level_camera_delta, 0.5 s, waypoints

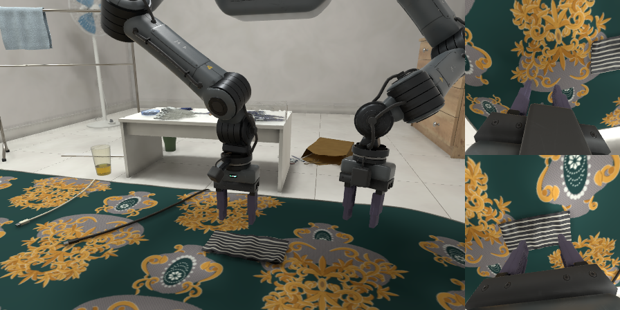R 7 352 673, 0 100 0, -95 0 32, 60. L 269 326 612, -6 100 -7, -76 0 64, 44. Base. Camera 584, 0 29 96, 100 1 0

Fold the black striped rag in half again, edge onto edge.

R507515499500500500496 L499500500 B500500500
